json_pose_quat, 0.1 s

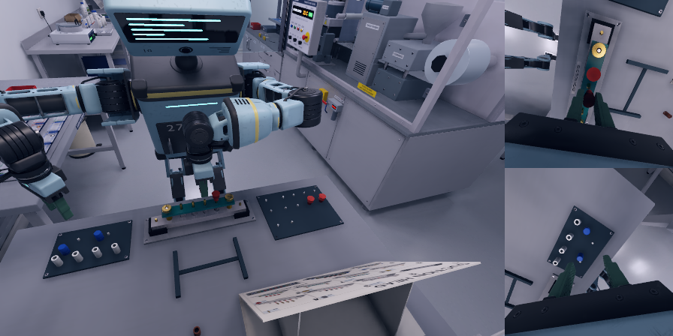R 410 -382 151, 0 0 -100, -71 -70 0, 52. L 419 -13 142, 0 0 -100, 100 1 0, 20. Base. Camera 947 -57 657, -73 27 -63, 30 95 6
{"right": {"position": [0.410, -0.382, 0.151], "rotation": [0.001, -0.922, 0.387, -0.001], "gripper": 0.052}, "left": {"position": [0.419, -0.013, 0.142], "rotation": [0.001, -0.703, -0.711, 0.001], "gripper": 0.020}, "base": [0.000, 0.000, 0.000]}

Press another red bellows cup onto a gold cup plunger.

{"left": {"position": [0.419, -0.012, 0.126], "gripper": 0.017}}
